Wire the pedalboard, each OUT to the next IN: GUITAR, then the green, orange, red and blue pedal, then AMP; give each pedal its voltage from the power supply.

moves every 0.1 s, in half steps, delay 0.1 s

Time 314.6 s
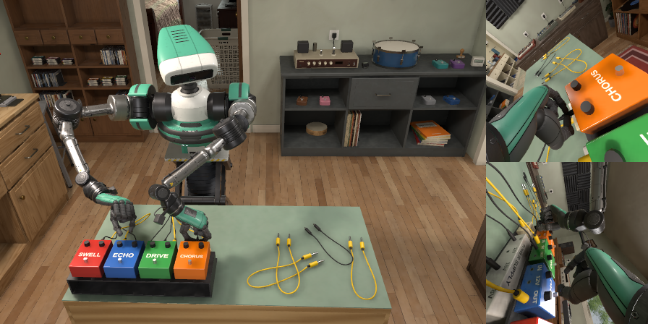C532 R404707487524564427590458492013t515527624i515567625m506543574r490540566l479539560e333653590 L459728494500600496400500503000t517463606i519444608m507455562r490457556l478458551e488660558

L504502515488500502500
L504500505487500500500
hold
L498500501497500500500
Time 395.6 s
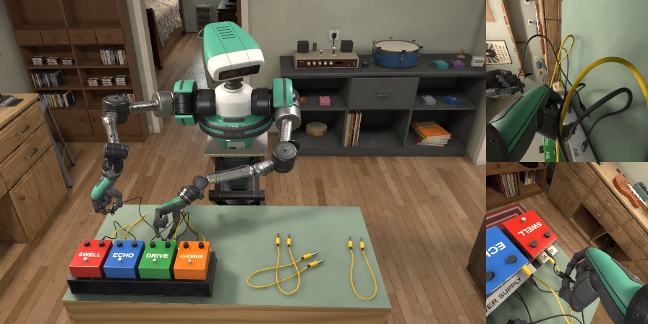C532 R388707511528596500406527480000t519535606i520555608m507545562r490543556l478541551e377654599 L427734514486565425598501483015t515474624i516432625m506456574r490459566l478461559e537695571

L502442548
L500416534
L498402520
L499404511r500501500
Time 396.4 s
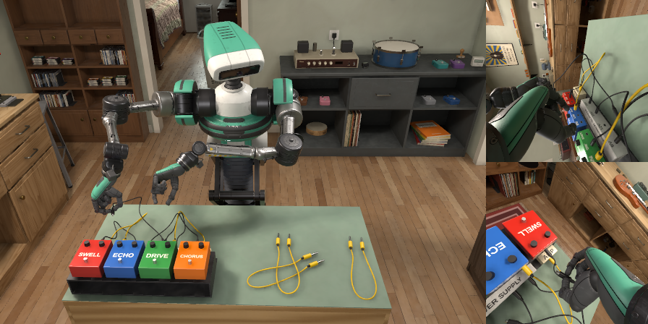C532 R388707511528596500406527480000t519535606i520555608m507545562r490543556l478541551e377654599 L427706523486564425598501483016t515475624i515431625m506457574r490460566l478461559e539685568

hold
hold
R503486500493494501500
R504474502484486500500
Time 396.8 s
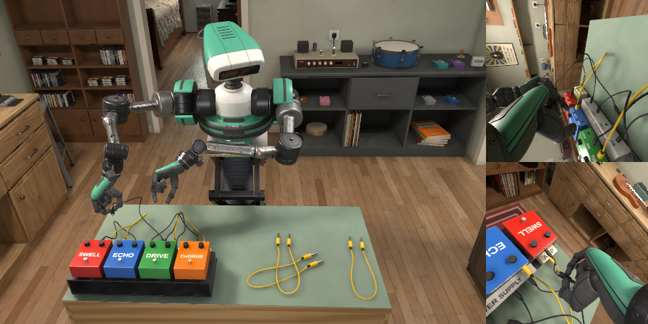C532 R388707511528596500406527480000t519535606i520555608m507545562r490543556l478541551e377654599 L427705523486565425598501483016t515475624i515431625m506457574r490460566l478461559e539684568

R508462504476478497500
R511452504469472495500
R511442504464468494500
R510438505461466491500
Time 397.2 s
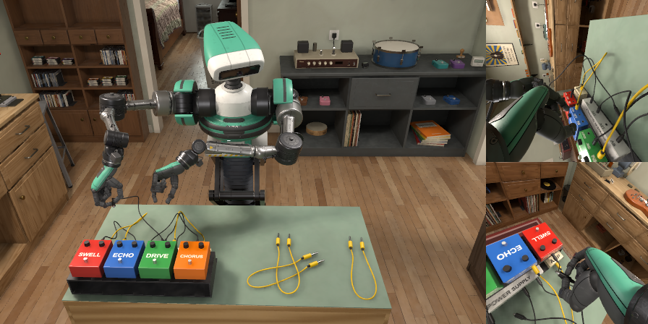C532 R391697511532593484413522455000t519535606i520555608m507545562r490543556l478541551e369655611 L427705523486565425598501483016t515475624i515431625m506457574r490460566l478461559e539684568

R510434505461464486500
R508430506463462481500
R508424504465462480500
R510416499465464477500 Lt500501500
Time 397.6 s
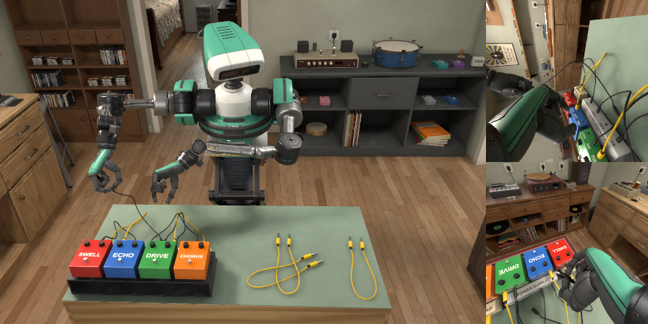C532 R393681511549582471432515429000t519535606i520555608m507545562r490543556l478541551e363659623 L427705523486565425598501483016t515475624i515431625m506457574r490460566l478461559e539684568

R510404499467464473500 L504498499507492499500
R507394499470464471500 L510498499516482497500t500502500i500499500
R506384498473464471500e505484496 L513498497524472498500
R507378499476464468500 L516498494530466498500t500502500i500498500
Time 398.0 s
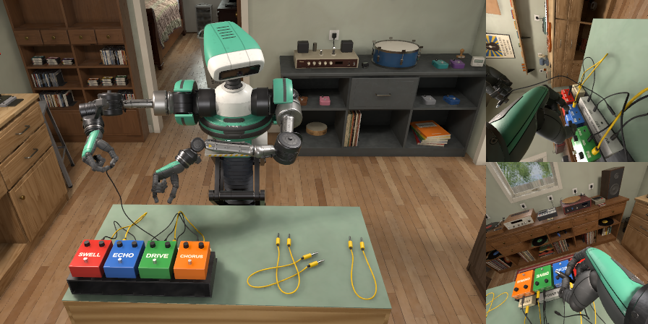C532 R396662511569566470452509413000t519535606i520555608m507545562r490543556l478541551e363660626 L428705523493570429600501491017t515476624i515431625m506457574r490460566l478461559e538683568

R507376499480468470500 L521498490533462501500
R509382498484470472500 L523500491537458503500t500502500i500498500
R510382494487472472500 L523500491536458506500
R509382492487474472500 L525500489536458509500t500502500i500498500e495478497
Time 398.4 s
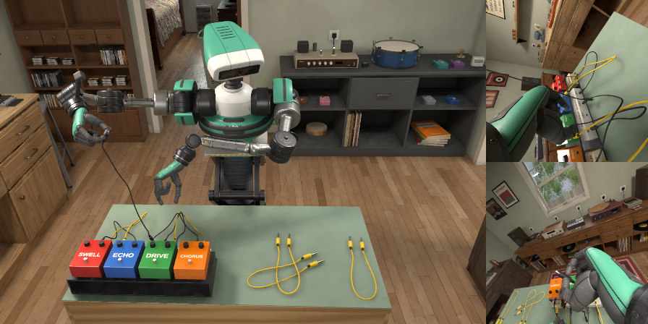C532 R398635511587546480476504403000t519535607i520555608m507545562r490543556l478541551e365655620 L433706522510586450598501520020t515478624i515429625m506457574r490460566l478461559e533682568

R507394496489478475500 L527500488536456511500e502476496
R504408499493480480500 L528500487534456516500t500502500i500498500e506492498
R504430502496484483500 L528502489533458517500
R508450501497490487500 L528500489531458521500i500498500
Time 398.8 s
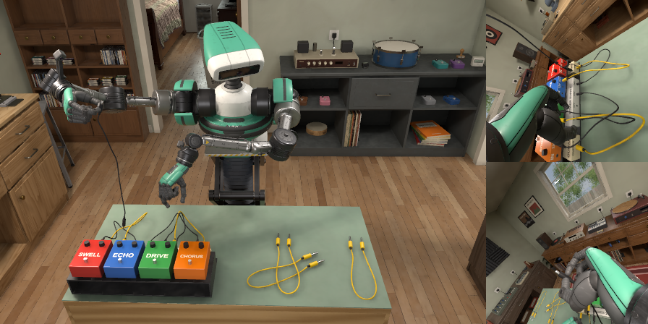C532 R399613511595530493492501400000t519535607i520555608m507545562r490543556l478541551e372648608 L439707521512597478587501550023t515480624i515427625m506457574r490460566l478461559e533679567

R527472504499496493500 L528500489529456522500
R551488507 L529502491528456524500t501502500i500498500
R562496511e484506521 L532504494525458526500
R563496512e487502522 L535504494523458530500t500503500i500498500
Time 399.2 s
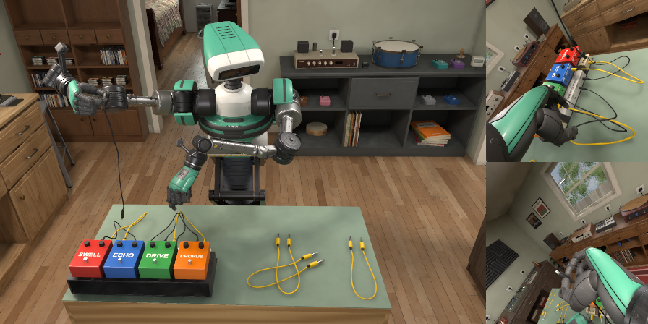C532 R408608512597525495495500400000t519535607i520555608m507545562r490543556l478541551e374646607 L445707520495600503563501578026t515482624i515424625m506457574r490460566l478461559e539685568

R563496512 L533504493522458532500
R563498512 L533506493519458531500i500498500
R563500512 L532504494516456534500
R564500514 L531506497513458534500t500502500
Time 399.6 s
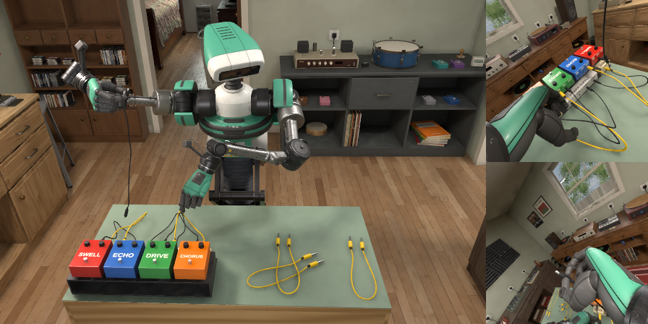C532 R422608515597525495495500400000t519535607i520555608m507545562r490543556l478541551e372647610 L452708518469594511535501594029t515484624i515422625m506457574r490460566l478461559e548694570

R564500514 L528504499509462532500i500499500e542538522
R564498514 L526504499506466529500i500499500
R563498512 L520504499505472525500
R559500510 L516504500503478519500
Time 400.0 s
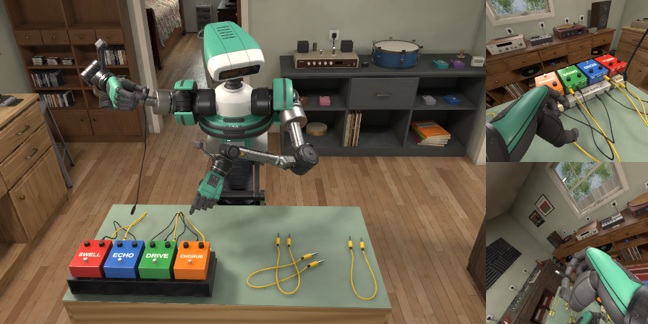C532 R434607517597525495495500400000t519535607i520555608m507545562r490543556l478541551e371647611 L456709518449586506512501599031t515485624i515421625m506457574r490460566l478461559e554700574

R538498507 L508502501502488512500
hold
hold
hold
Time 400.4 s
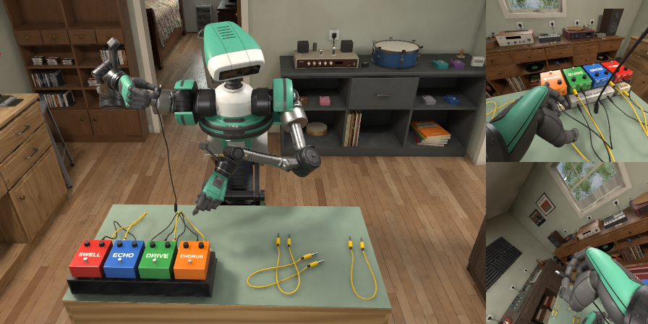C532 R440607518597525495495500400000t519535607i520555608m507545562r490543556l478541551e372646610 L457709518442582503505500600031t515485624i515421625m506457574r490460566l478461559e557704577

R500500500
L500498500
hold
hold
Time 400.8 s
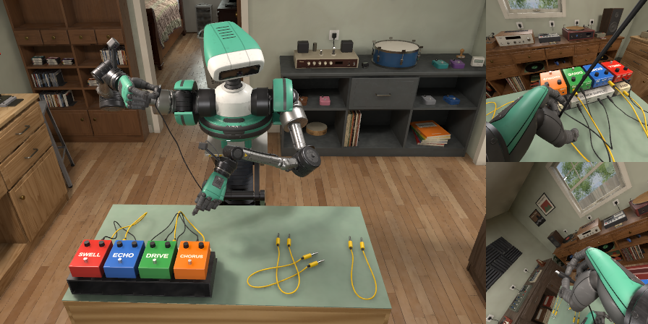C532 R440607518597525495495500400000t519535607i520555608m507545562r490543556l478541551e372646610 L457709518443582503505500600031t515485624i515421625m506457574r490460566l478461559e557704576

hold
hold
hold
hold
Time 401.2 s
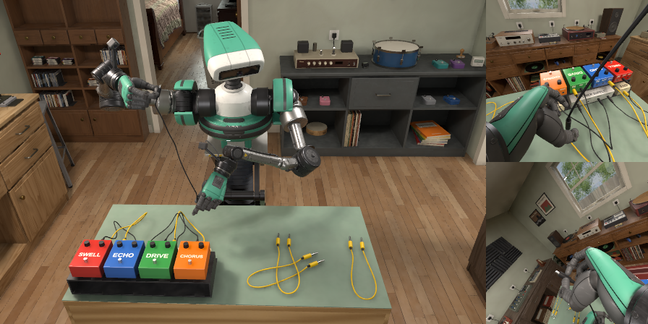C532 R440607518597525495495500400000t519535607i520555608m507545562r490543556l478541551e372646610 L457709518443582503505500600031t515485624i515421625m506457574r490460566l478461559e557704576

hold
hold
hold
hold
